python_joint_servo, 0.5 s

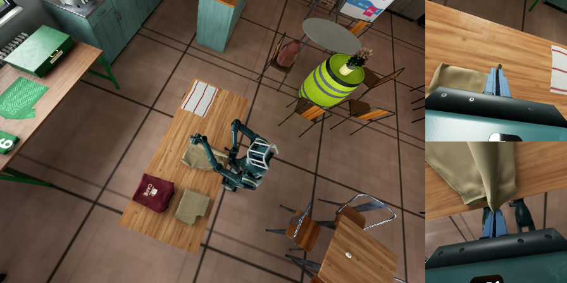R joints 98 16 -84 124 -80 91 -71, 274 4 933, 0 4 -100, -1 -100 -4, 3. L joints 97 0 -83 42 68 -69 46, 715 11 1006, 60 -7 -80, 0 -100 9, 4. Torso joints 305. Base. Camera 500 635 2724, 0 -37 -93, -92 -37 15
right.servo_j([1.705, 0.274, -1.462, 2.161, -1.398, 1.585, -1.233])
right.gripper.move(0.003)
left.servo_j([1.696, 0.002, -1.453, 0.731, 1.183, -1.212, 0.804])
left.gripper.move(0.004)
torso.move(0.305)
base.move(0.000, 0.000, 0.000)

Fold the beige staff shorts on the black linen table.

right.servo_j([1.689, 0.164, -1.517, 2.078, -1.431, 1.585, -1.186])
right.gripper.move(0.002)
left.servo_j([1.620, 0.155, -1.428, 0.896, 1.175, -1.150, 0.845])
left.gripper.move(0.006)
